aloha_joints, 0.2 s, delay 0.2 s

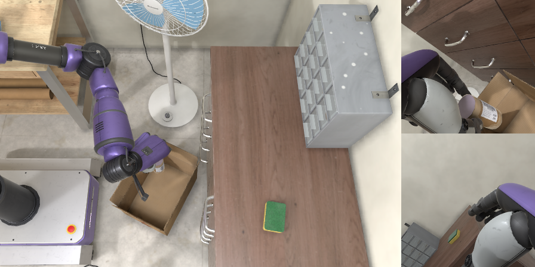R joints -5 29 28 144 58 -48 81, 640 -401 1016, 55 83 -6, 83 -55 -2, 168, tips 26 -18 216, 37 182 218, 7 183 219, -22 184 213, -49 181 180. L joints 64 17 -81 97 25 -116 113, 712 142 553, -7 10 -99, -69 -72 -2, 28, tips 25 -47 218, 26 -124 219, 11 -79 109, -18 -75 98, -39 -74 89. Torso joints 299. Camera 868 -316 2033, 3 37 -93, 100 -1 2
[1.113, 0.295, -1.413, 1.691, 0.441, -2.023, 1.969, 0.17, 0.025, -0.047, 0.218, 0.026, -0.124, 0.219, 0.011, -0.079, 0.109, -0.018, -0.075, 0.098, -0.039, -0.074, 0.089, -0.081, 0.501, 0.497, 2.507, 1.013, -0.841, 1.409, 1.00, 0.026, -0.018, 0.216, 0.037, 0.182, 0.218, 0.007, 0.183, 0.219, -0.022, 0.184, 0.213, -0.049, 0.181, 0.180, 0.299]

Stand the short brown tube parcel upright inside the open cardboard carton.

[1.177, 0.303, -1.438, 1.720, 0.485, -2.038, 2.001, 0.08, 0.026, -0.060, 0.215, 0.028, -0.111, 0.217, 0.011, -0.079, 0.109, -0.018, -0.075, 0.098, -0.038, -0.073, 0.089, -0.050, 0.517, 0.519, 2.528, 1.023, -0.853, 1.436, 1.00, 0.026, -0.018, 0.216, 0.037, 0.182, 0.218, 0.007, 0.183, 0.219, -0.022, 0.184, 0.213, -0.049, 0.181, 0.180, 0.259]
